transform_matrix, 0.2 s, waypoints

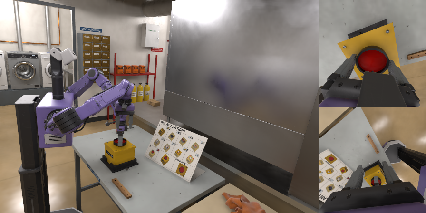R 401 -301 381, 0 0 -100, -100 0 0, 56. L 424 -32 163, 0 1 -100, -16 -99 -1, 94. Base. Camera 219 -1345 809, 33 90 -28, 95 -32 8
right matrix: -0.005 -1.000 -0.001 0.401 -1.000 0.005 0.004 -0.301 -0.004 0.001 -1.000 0.381; gripper: 0.056
left matrix: 0.987 -0.161 0.001 0.424 -0.161 -0.987 0.005 -0.032 0.000 -0.006 -1.000 0.163; gripper: 0.094
base: 0.000 0.000 0.000

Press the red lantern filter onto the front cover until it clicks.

right matrix: -0.005 -1.000 -0.001 0.400 -1.000 0.005 0.003 -0.300 -0.003 0.001 -1.000 0.381
left matrix: 0.987 -0.161 0.000 0.424 -0.161 -0.987 0.001 -0.032 0.000 -0.001 -1.000 0.170
